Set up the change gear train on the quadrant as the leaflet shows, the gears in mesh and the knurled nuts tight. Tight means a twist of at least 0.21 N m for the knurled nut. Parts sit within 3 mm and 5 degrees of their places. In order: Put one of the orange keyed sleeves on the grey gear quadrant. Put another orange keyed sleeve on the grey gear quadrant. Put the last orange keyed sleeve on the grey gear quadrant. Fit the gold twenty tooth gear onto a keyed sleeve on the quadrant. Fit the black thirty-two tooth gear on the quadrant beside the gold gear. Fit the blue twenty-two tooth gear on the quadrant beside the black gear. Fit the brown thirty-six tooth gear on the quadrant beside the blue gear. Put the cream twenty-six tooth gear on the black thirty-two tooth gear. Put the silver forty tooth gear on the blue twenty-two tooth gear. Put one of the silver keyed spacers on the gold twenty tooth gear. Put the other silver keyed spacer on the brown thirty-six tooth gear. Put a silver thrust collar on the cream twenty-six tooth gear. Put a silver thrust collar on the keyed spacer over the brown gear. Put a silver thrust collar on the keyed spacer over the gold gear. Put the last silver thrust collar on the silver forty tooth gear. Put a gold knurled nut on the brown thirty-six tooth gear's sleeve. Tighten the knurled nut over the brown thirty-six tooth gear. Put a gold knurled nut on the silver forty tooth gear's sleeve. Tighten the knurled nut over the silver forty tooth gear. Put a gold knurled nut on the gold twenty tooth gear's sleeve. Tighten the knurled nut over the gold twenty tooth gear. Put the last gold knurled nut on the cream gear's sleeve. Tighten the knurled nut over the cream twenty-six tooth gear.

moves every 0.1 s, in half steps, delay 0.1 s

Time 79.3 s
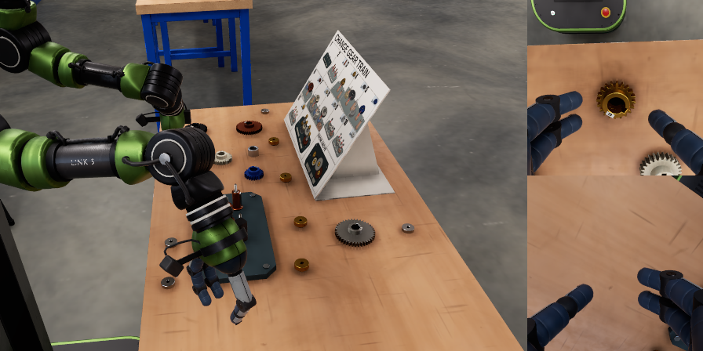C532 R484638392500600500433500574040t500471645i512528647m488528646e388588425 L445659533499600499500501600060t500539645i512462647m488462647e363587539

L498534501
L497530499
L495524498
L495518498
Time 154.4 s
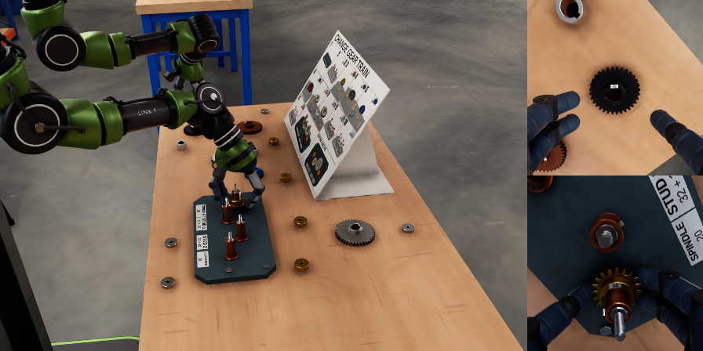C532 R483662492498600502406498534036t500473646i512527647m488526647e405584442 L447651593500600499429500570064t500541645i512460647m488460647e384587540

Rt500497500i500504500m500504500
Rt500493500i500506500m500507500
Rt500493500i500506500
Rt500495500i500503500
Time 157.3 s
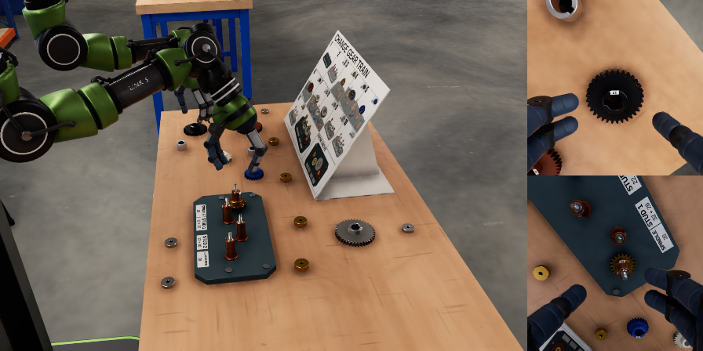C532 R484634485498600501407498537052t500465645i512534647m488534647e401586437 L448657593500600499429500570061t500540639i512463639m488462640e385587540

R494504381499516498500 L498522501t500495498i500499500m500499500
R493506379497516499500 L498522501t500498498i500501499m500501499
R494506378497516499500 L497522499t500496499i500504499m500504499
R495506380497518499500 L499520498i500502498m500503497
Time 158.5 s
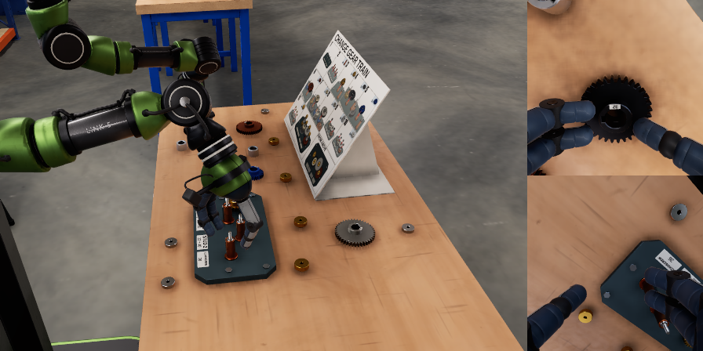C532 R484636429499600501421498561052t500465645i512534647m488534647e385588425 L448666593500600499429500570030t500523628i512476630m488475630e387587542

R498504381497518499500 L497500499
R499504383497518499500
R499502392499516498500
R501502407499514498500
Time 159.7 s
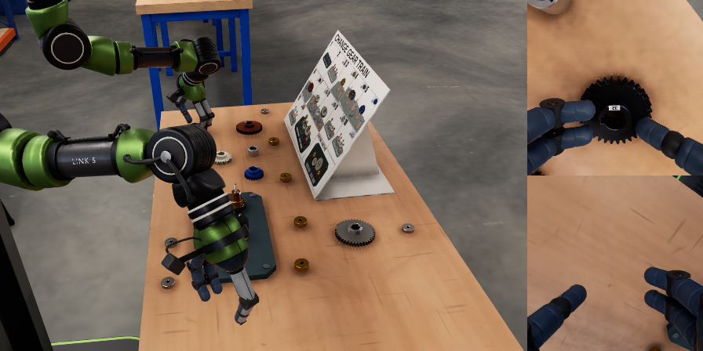C532 R484638392500600501433499574052t500465645i512534647m488534647e389588425 L448666593500600500429500570033t500525629i512476631m488475631e387587541

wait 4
L498498501
hold
hold
L498504501
L498508501
L497510499
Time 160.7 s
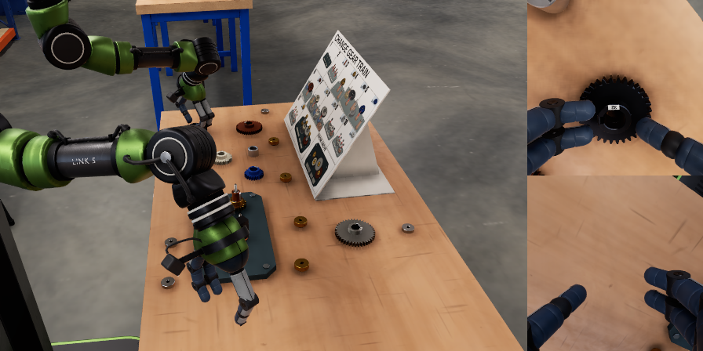C532 R484638392500600500433500574052t500465645i512534647m488534647e389588425 L448666593500600499429500570033t500525629i512476631m488475631e387587542

L497508499
L497506499
hold
L497502499
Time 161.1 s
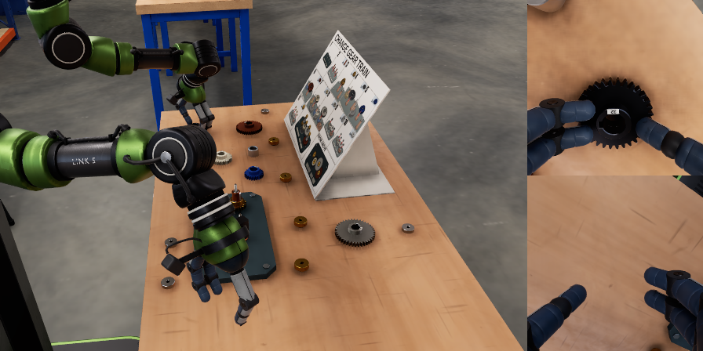C532 R484638392500600500433500574052t500465645i512534647m488534647e389588425 L447668593500600500429500570033t500525629i512476631m488475631e387587542

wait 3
Lt500496501i500504500m500504500
Li500505500m500505500
Lt500495501i500505500m500505500
Lt500495500i500505500m500505500
Lt500495500i500502500m500505500
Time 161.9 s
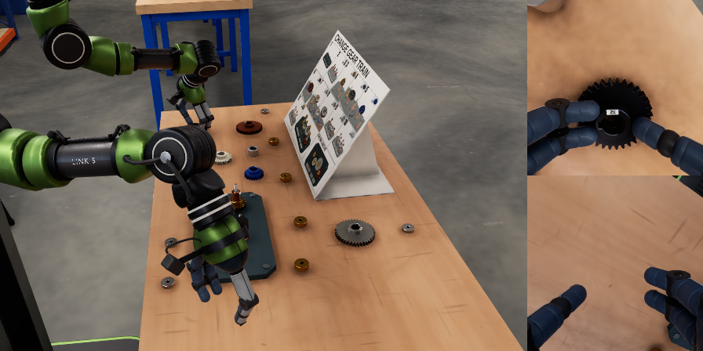C532 R484638392500600500433500574052t500465645i512534647m488534647e389588425 L447668593500600500429500570025t500522630i512480631m488479631e387587542

Lt500500499i500500499m500502500
Lt500496498i500503498m500502498
Lt500492496i500507497m500505497
Lt500489494i500509496m500507496
Li500508497
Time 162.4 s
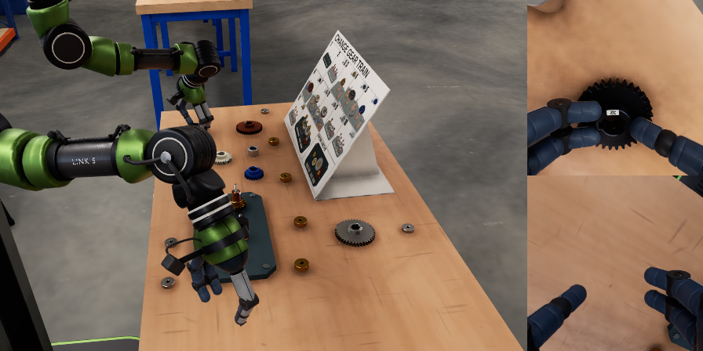C532 R484638392500600500433500574052t500465645i512534647m488534647e389588425 L447668593500600500429500570022t500520629i512481630m488481630e387587542

Lt500490495m500508497
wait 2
L498498501
L498496501
L498492501
L497488499
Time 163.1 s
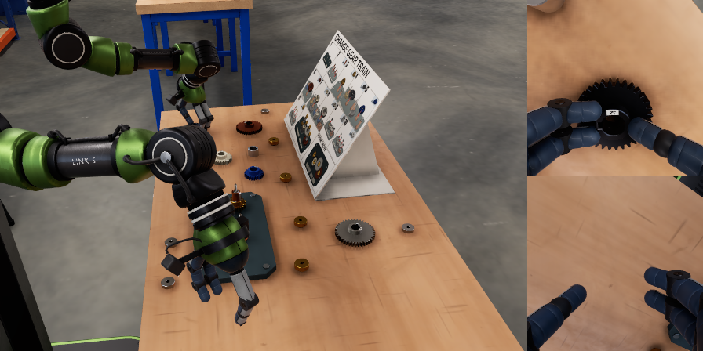C532 R484638392500600500433500574052t500465645i512534647m488534647e389588425 L447668593500600499429500570021t500519628i512481631m488481631e387587542

L497484499
L497482499
L497482499t500492496i500509496m500509495
L497486499
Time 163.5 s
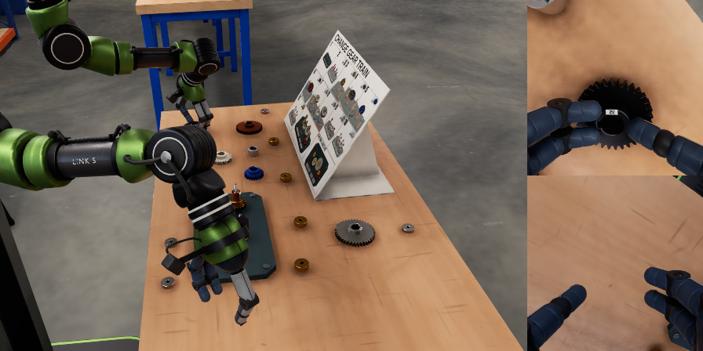C532 R484638392500600500433500574052t500465645i512534647m488534647e388588425 L447666593500600499429500570020t500518628i512481631m488481631e386587541

L497486499
L500488500
hold
L500494500
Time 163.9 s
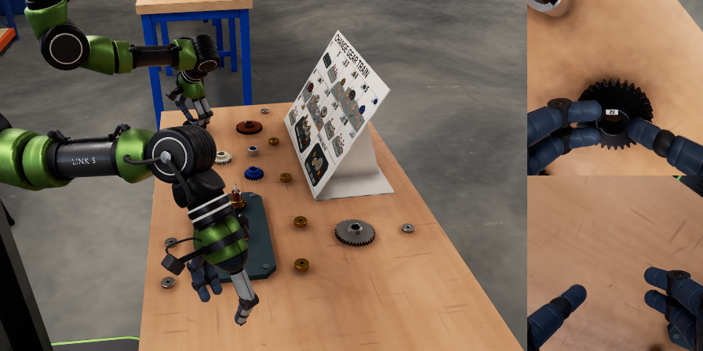C532 R484638392500600500433500574052t500465645i512534647m488534647e388588425 L447664593500600500429500570020t500518628i512481631m488481631e386587541

hold
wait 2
L498496496500502500500
L499496494500504500500
L501494488500506500500
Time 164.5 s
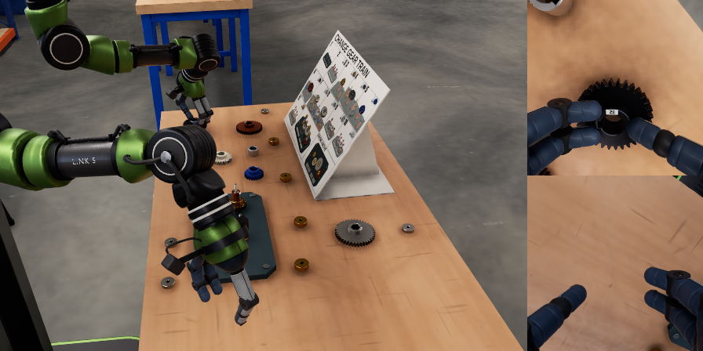C532 R484638392500600500433500574052t500465645i512534647m488534647e389588425 L447664593500600499429500570020t500518628i512481631m488481631e386587541

L503492485500508500500
L506490481500510500500
L506490481500510500500
L505490479500512500500
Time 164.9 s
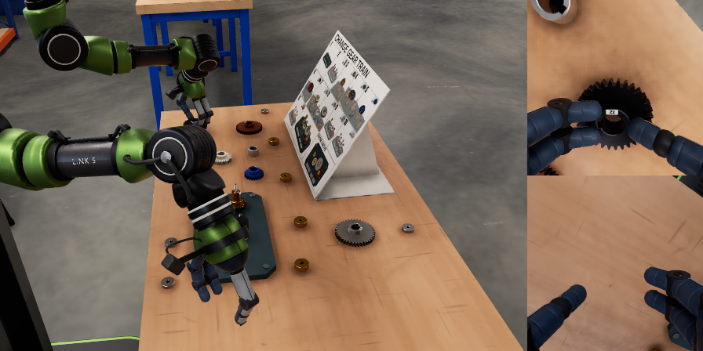C532 R484638392500600500433500574052t500465645i512534647m488534647e388588425 L448663591499600499432500573020t500518628i512481631m488481631e385587540

L503490480500512500500t500493497i500510495m500509494
L502492483499510498500
L501492484499508498500
L500492487500506500500
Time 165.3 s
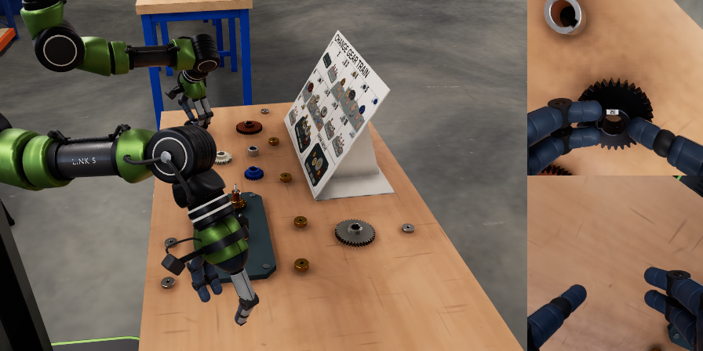C532 R484638392500600500433500574052t500465645i512534647m488534647e389588425 L449662588499600500437500577020t500519629i512481631m488481631e384587539

L499494489500506500500
L501494493
hold
hold
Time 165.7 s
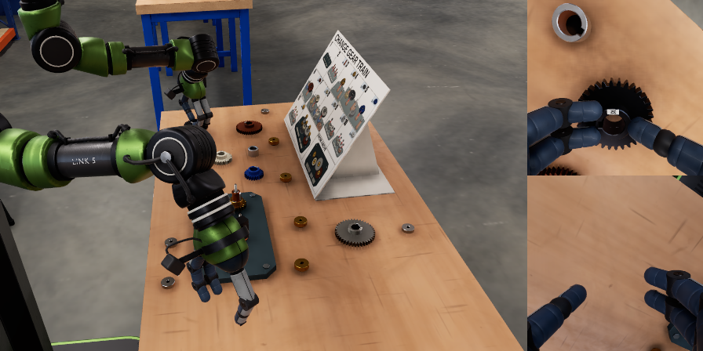C532 R484638392500600500433500574052t500465645i512534647m488534647e389588425 L449661586500600499439500579020t500519629i512481631m488482630e383587539

hold
L502496495500504500500
L505498488500510500500
L512498480500516500500
L517498473500522500500
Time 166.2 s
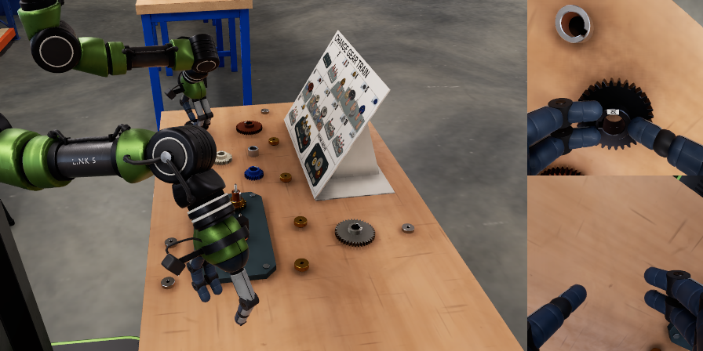C532 R484638392500600500433500574052t500465645i512534647m488534647e389588425 L450661585500600499441500581020t500519629i512481631m488482630e382587538

L519496467500526500500
L520494465500528500500
L521494466499528498500
L519494467499528498500
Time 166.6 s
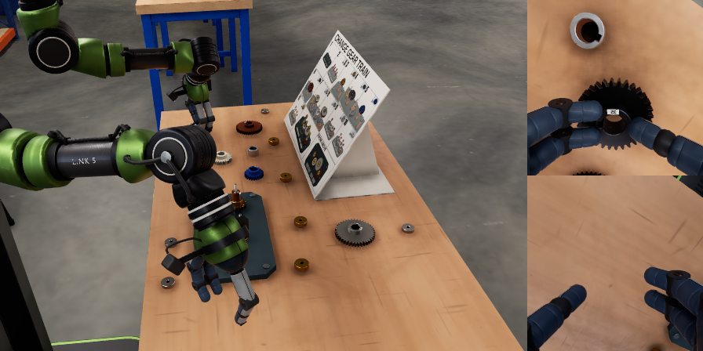C532 R484638392500600500433500574052t500465645i512534647m488534647e389588425 L453661581499600500452500588020t500519629i512481631m488482630e382587538

L515494469499526498500
L512494467500526500500
L506494465500528500500
L503494462500528500500
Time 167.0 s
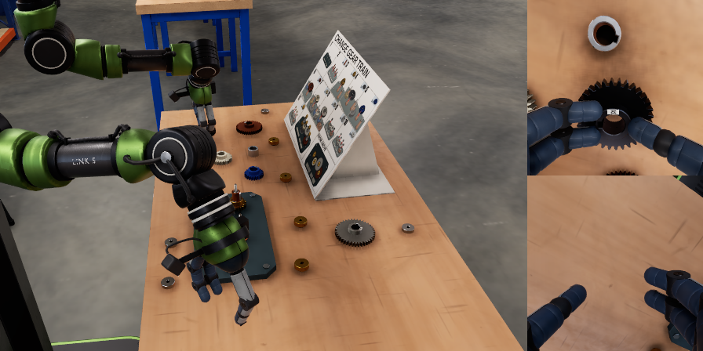C532 R484638392500600500433500574052t500465645i512534647m488534647e389588425 L456660576499600499465500594020t500519629i512481631m488482630e380588537

L498496462499528498500
L496496462499528498500
L492496459499528498500
L489496458500528500500
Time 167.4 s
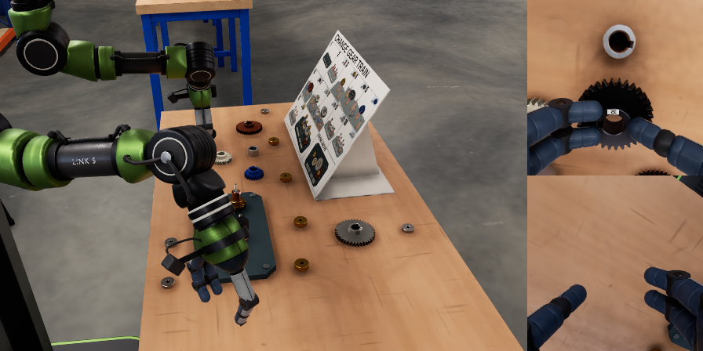C532 R484638392500600500433500574052t500465645i512534647m488534647e389588425 L456660570499600499480500598020t500519629i512481631m488482630e377588536

L487498459500528500500
L487498462500526500500
L488498465500524500500
L487498471500522500500
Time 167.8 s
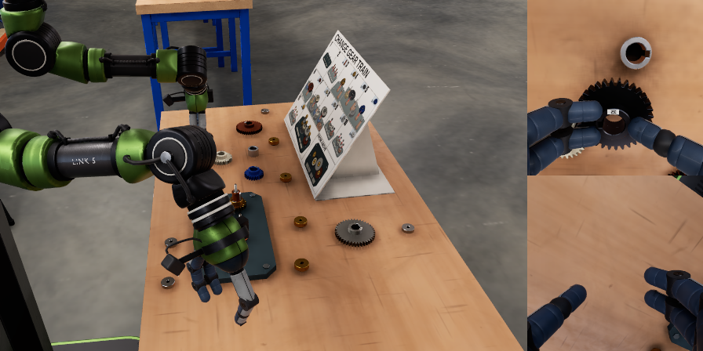C532 R484638392500600500433500574052t500465645i512534647m488534647e389588425 L455660563499600500495500600020t500519629i512481631m488482630e372588535

L490498476499518498500
L489498483499514498500
L493498486
L495496491500506500500
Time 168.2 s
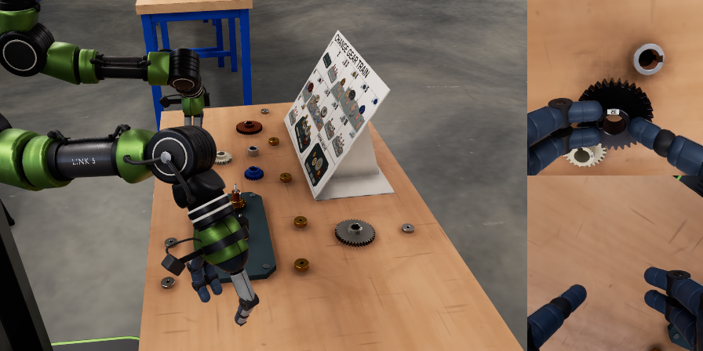C532 R484638392500600500433500574052t500465645i512534647m488534647e389588425 L453660559500600500506500600020t500519629i512481631m488482630e368587535

L497496495
hold
hold
L500494491500504500500
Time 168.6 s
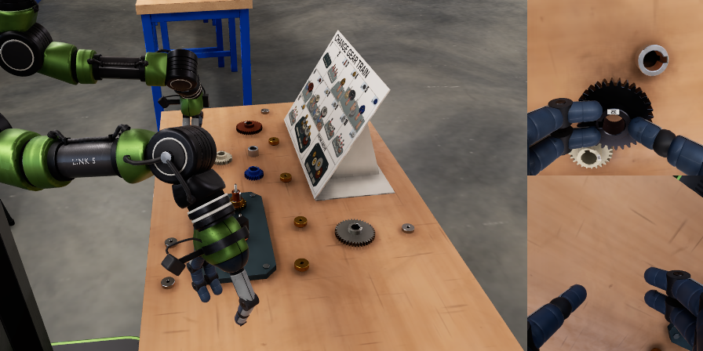C532 R484638392500600500433500574052t500465645i512534647m488534647e389588425 L453660558500600500508500600020t500519629i512481631m488482630e367587535

L501490484500508500500
L503486471500514500500
L504482464500520500500
L506480456500522500500
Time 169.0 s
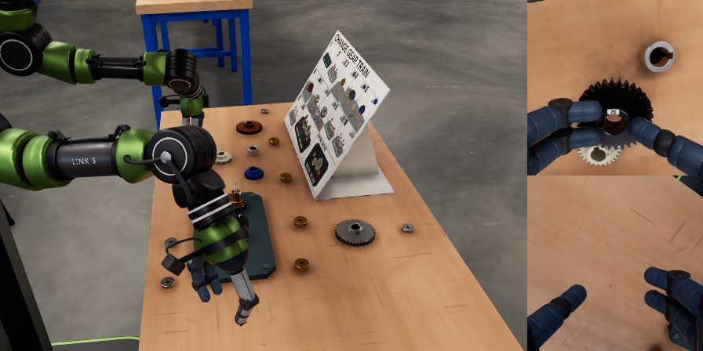C532 R484638392500600500433500574052t500465645i512534647m488534647e389588425 L454659555499600500513500599020t500519629i512481631m488482630e366587535

L507478453498524501500
L508480451498524501500
L508480451498526501500
L508480451500526500500
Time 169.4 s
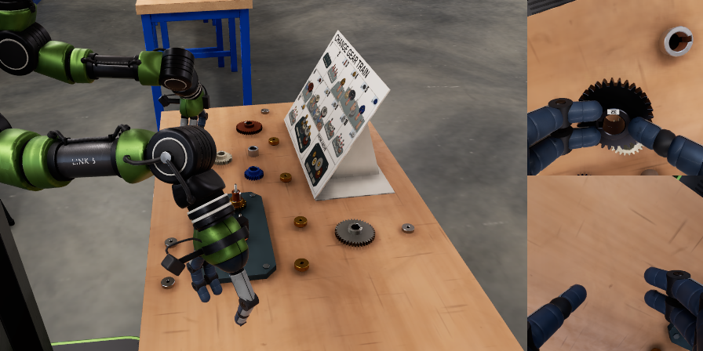C532 R484638392500600500433500574052t500465645i512534647m488534647e389588425 L455656548499600500526500597020t500519629i512481631m488482630e365587536

L507478453500526500500
L507476453498524501500
L508476455498524501500
L510474454498524501500
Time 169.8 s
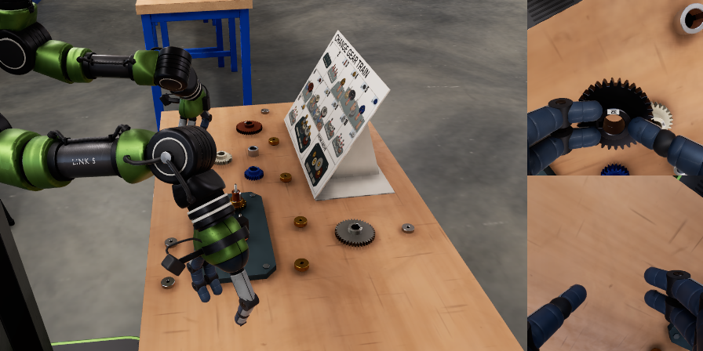C532 R484638392500600500433500574052t500465645i512534647m488534647e389588425 L456653540498600500539501592020t500519629i512481631m488482630e365587537

L508476455500524500500
L508476455499524498500
L507478453498526501500
L507478453498526501500
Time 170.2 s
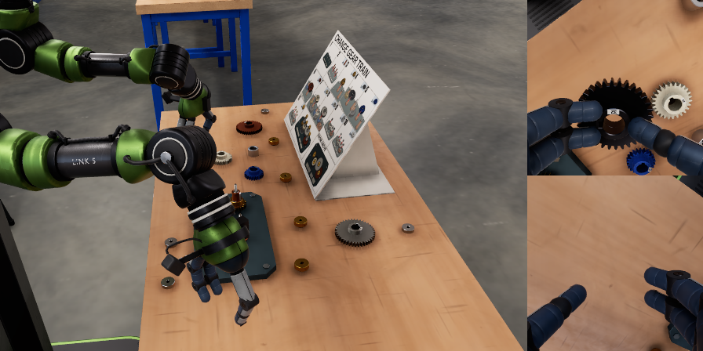C532 R484638392500600500433500574052t500465645i512534647m488534647e389588425 L458649533498600500551501586020t500519629i512481631m488482630e366587537

L509478452498526501500
L509478452500524500500
L509478452500524500500
L510478454498526501500
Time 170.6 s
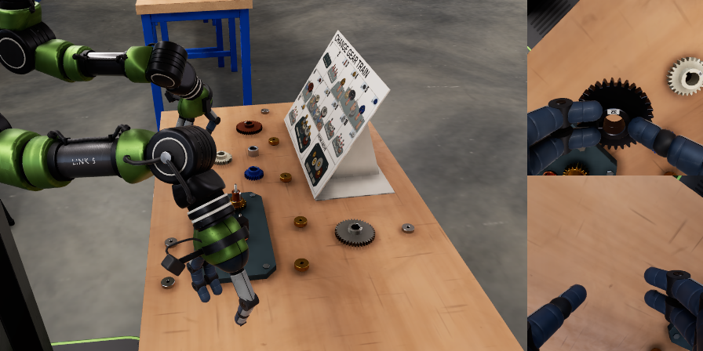C532 R484638392500600500433500574052t500465645i512534647m488534647e389588425 L460646526498600500562501578020t500519629i512481631m488482630e367587538

L511480453498526501500
L512482451498526501500
L512484451500526500500
L511488449498526501500
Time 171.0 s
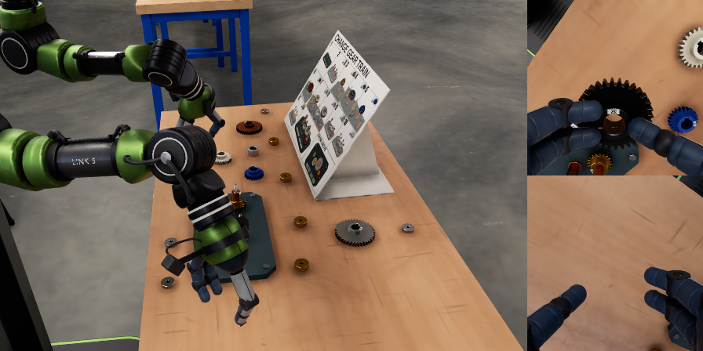C532 R484638392500600500433500574052t500465645i512534647m488534647e389588425 L462643518497600500573502569020t500519629i512481631m488482630e369587538

L511490451498526501500
L513488452498524501500
L518488452499526498500
L519488454499526498500
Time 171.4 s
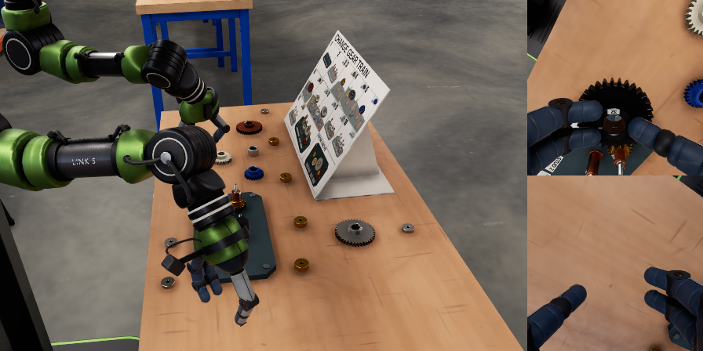C532 R484638392500600500433500574052t500465645i512534647m488534647e389588425 L464642510497600500582502558020t500519629i512481631m488482630e372588537

L519492454498526501500
L521494455498526501500t500493498i500510494
L523496454498524501500
L520500453500524500500
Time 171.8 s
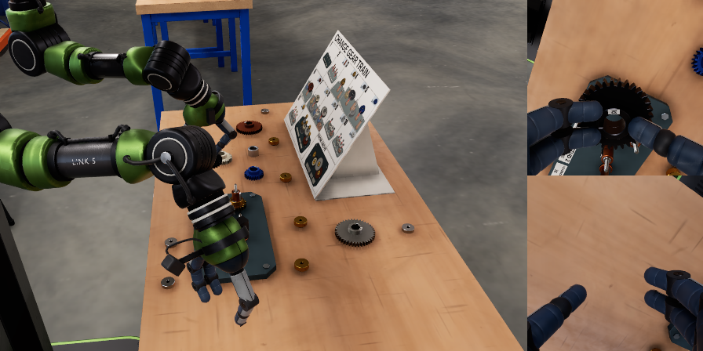C532 R484638392500600500433500574052t500465645i512534647m488534647e389588425 L468641503497600500589503545021t500520630i512482631m488482630e376588535

L520500453500526500500
L521500455500526500500t500491496i500509495m500507497
L521498455498526501500
L520496453497526499500
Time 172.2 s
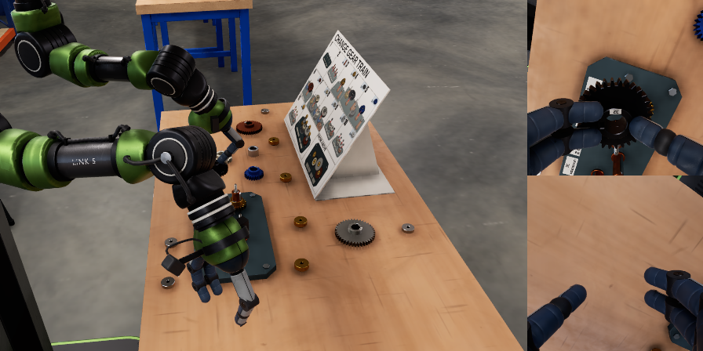C532 R484638392500600500433499574052t500465645i512534647m488534647e389588425 L471641495496600501594503533021t500520630i512482630m488482630e380587532

L520496453497526499500
L520494453499524498500
L521494455500524500500
L521494455500524500500
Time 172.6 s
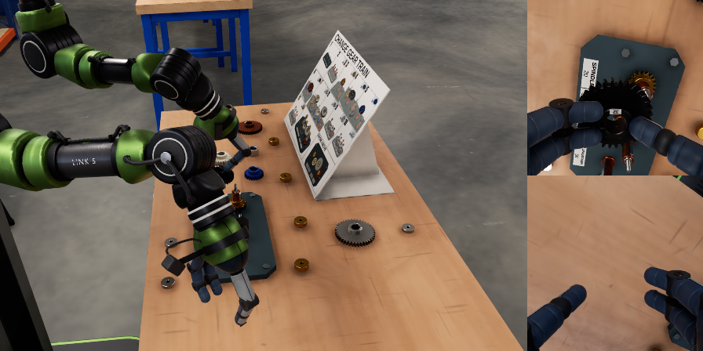C532 R484638392500600500433500574052t500465645i512534647m488534647e389588425 L475641487496600501598503519021t500520630i512482630m488482630e385587529

L520498456498524501500
L516506462498522501500
L510512472500516500500
L505516484500510500500t500490495
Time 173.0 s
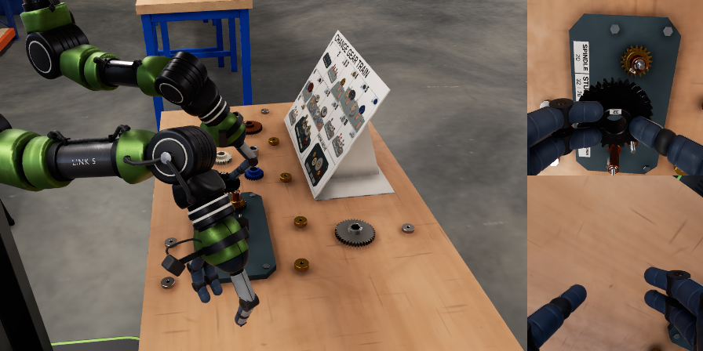C532 R484638392500600500433499574052t500465645i512534647m488534647e388588425 L478642481496600501600504507021t500520630i512482630m488482630e389586526

L501516493
L499514498
hold
L498504501
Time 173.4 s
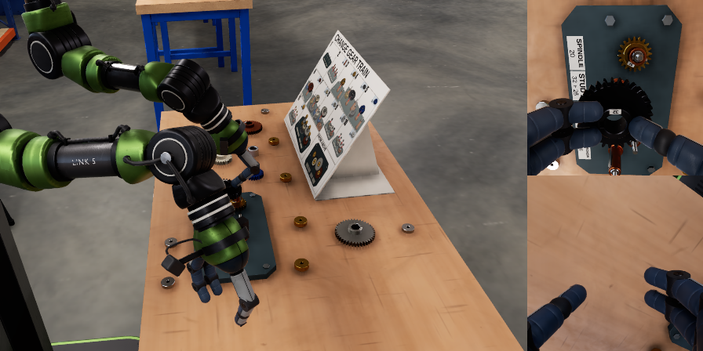C532 R484638392500600500433499574052t500465645i512534647m488534647e388588425 L479645479496600502600504504021t500520630i512482630m488482630e390586525

hold
L498498501
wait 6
L497500504499500494500
L497504506497500490500
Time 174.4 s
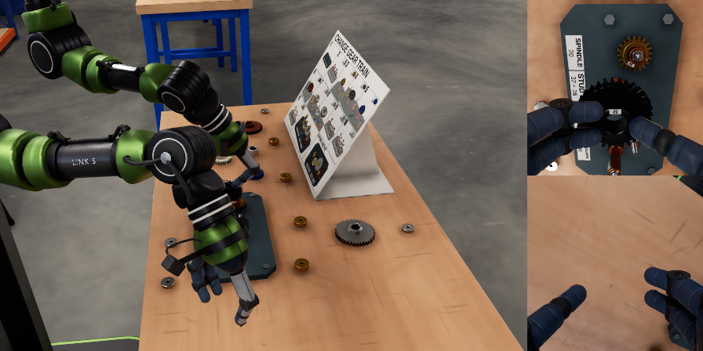C532 R484638392500600500433499574052t500465645i512534647m488534647e388588425 L479645479496600502600504504021t500520630i512482630m488482630e391586525

L495510507497498486500
L496514505497498486500
L495516503
L496518502498500492500
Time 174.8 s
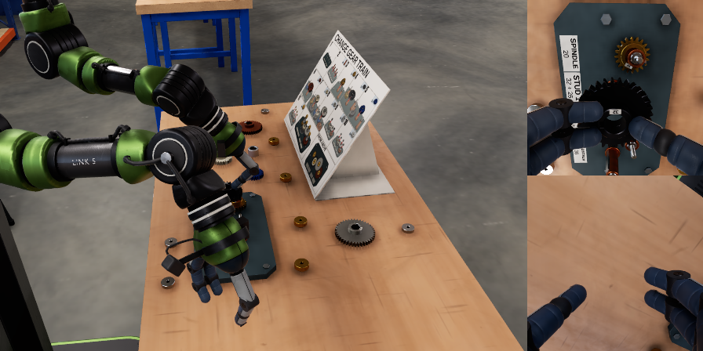C532 R484638392500600500433499574052t500465645i512534647m488534647e388588425 L479647479502600500600498504021t500520630i512482630m488482630e388586527

L496518502t500490494i500508496
L496518502
L496514502
L497510504
